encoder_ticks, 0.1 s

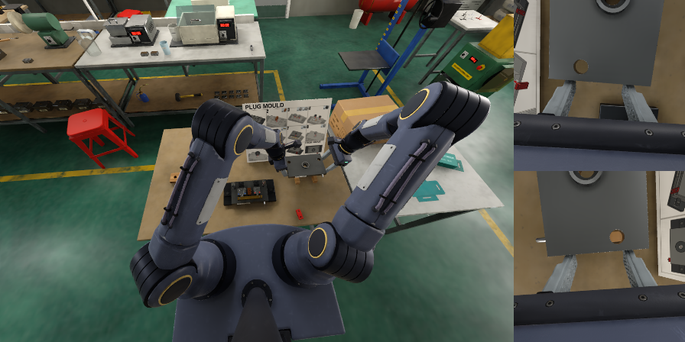R joints 21 38 -15 94 12 49 50, 439 -363 109, 1 34 -94, 100 -1 0, 58. L joints -47 66 -17 85 30 33 104, 440 -171 103, 0 -34 -94, -100 0 0, 58. Torso joints 589. Base. Camera 41 -10 786, 50 -4 -87, -9 -100 0
2283,2482,1878,3119,2188,2603,2612,58,1514,2803,1850,3016,2389,2427,3229,58,589,0,0,2048

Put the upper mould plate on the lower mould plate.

2237,2457,1894,3200,2204,2562,2641,58,1548,2739,1875,3105,2400,2385,3179,58,590,0,0,2048
